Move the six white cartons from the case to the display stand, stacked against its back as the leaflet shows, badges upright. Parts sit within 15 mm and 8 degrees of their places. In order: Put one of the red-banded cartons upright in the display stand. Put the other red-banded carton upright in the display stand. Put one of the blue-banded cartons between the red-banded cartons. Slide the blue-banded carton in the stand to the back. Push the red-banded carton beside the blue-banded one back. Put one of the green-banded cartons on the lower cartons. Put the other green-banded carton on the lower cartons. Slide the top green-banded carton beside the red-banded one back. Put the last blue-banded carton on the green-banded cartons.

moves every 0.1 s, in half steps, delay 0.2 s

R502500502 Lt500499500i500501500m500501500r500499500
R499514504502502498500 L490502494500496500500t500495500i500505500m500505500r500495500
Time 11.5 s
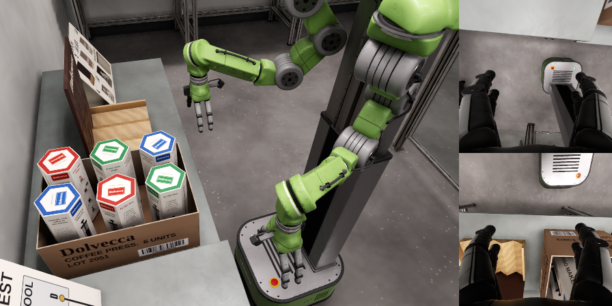C546 R480710501500600500535500406126t518426647i518574647m482574647r482426647e555665508 L539710362500600500465500594126t518574647i518426647m482426647r482574647e590664417

R495534507505504497500 L475506481502490498500e476494473
R507562515509510492500 L451510462503478493500t500496501i500506502m500506502r500494502e450484449
R531590522512516489500 L424510441502466491500t500485503i500522504m500522504r500478504e424470424
R551606528514520487500 L422500431501458494500t500497501i500506501m500506501r500494501e422472423
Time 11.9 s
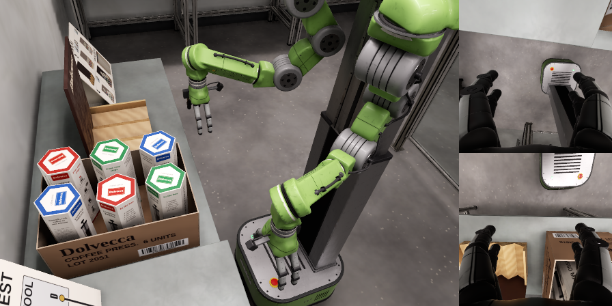C546 R480717503504600503532502405126t518426647i518574647m482574647r482426647e554667508 L534711358503600501457500590122t518569647i518431647m482431647r482569647e585663411

R564610529514522487500 L438480430498454500500t500489502i500519502m500519502r500481502
R568610532514522487500 L470450437491452514500t500508498i500488497m500488497r500512497
R571612536514522489500 L505420446481450525500
R571610536514522491500 L527404453478452529500
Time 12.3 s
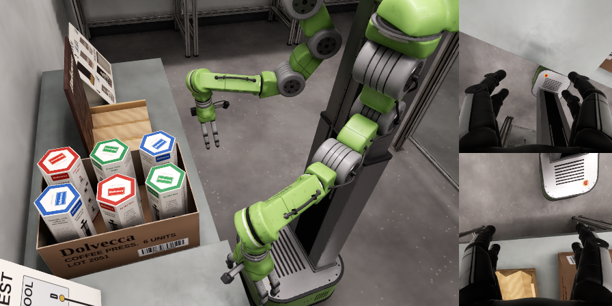C546 R493741509516598512517509402126t518426647i518574647m482574647r482426647e560673509 L520708343502600502430500571098t518560649i518446650m482446650r482554650e572658398

R573610535512522491500 L535394452478452531500
R573608533513522493500 L533390444478450529500
R574608531513520495500 L529394434477450527500
R576606529512520497500 L528394432477452527500
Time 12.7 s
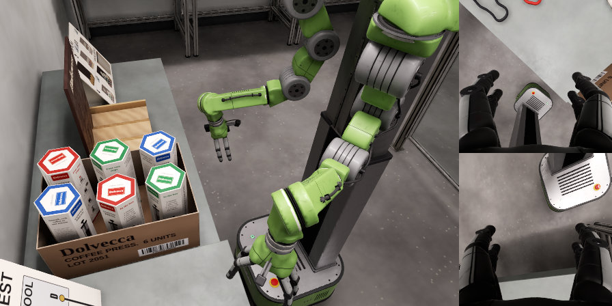C546 R509765517526595518501518402126t518426647i518574647m482574647r482426647e564677509 L526685332482597482409491542121t518569647i518432647m482432647r482568647e577658399

R580604528512522499500 L533394434478452529500
R580598530513520501500 L536400441477454527500
R576590529511518502500 L536410451478458523500
R562570521507514503500 L531430465481468518500
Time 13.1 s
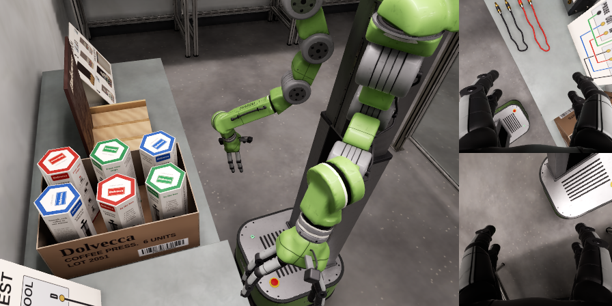C546 R525787523531592522487527405126t518426647i518574647m482574647r482426647e565680508 L532663317473587459404475510121t518569647i518432647m482432647r482568647e578657395

R542546513504510501500 L522452477486478513500
R523526509504506501500 L512476489493488506500
R507510505502502502500 L503490495
hold
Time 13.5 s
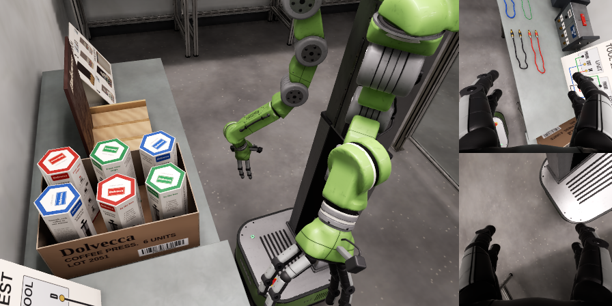C546 R535799527533591523479531407126t518426647i518574647m482574647r482426647e563682507 L537652310473580446406466496121t518569647i518432647m482432647r482568647e578657392

hold
hold
hold
L503498503
L503498505
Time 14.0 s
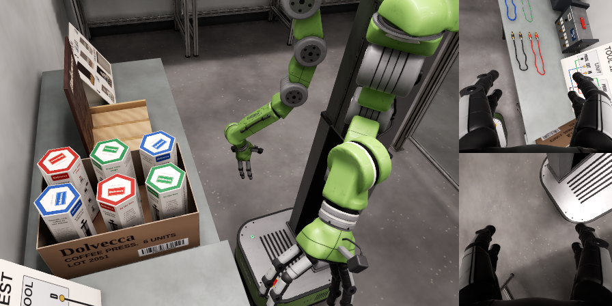C546 R535799526533592523479531407126t518426647i518574647m482574647r482426647e563682507 L537652310473580446406466496121t518569647i518432647m482432647r482568647e577657392

hold
hold
hold
B501497497
B505491489
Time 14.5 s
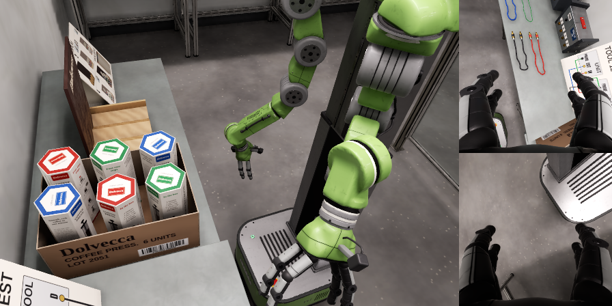C546 R535799527533592523479531407126t518426647i518574647m482574647r482426647e563682507 L537652311473580446406466496121t518569647i518432647m482432647r482568647e578657393

B511482478
B516472467
B520463457
B523455448
